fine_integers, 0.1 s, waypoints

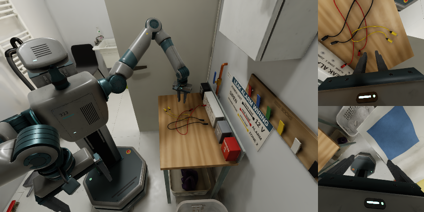R 512 -101 349, 0 0 -100, 0 -100 0, 128. L 223 652 110, -8 10 -99, -91 -40 4, 32. Base. Camera 816 -8 848, -60 44 -66, 65 76 -8
51234,-10053,34852,31399,-13,-30,12800,22279,65227,11032,-25961,16945,1885,3153,0,0,0

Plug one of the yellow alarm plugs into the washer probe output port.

51238,-10120,34832,31411,-12,-11,12800,21463,64451,11004,-24909,18790,2051,3153,3,-4,0
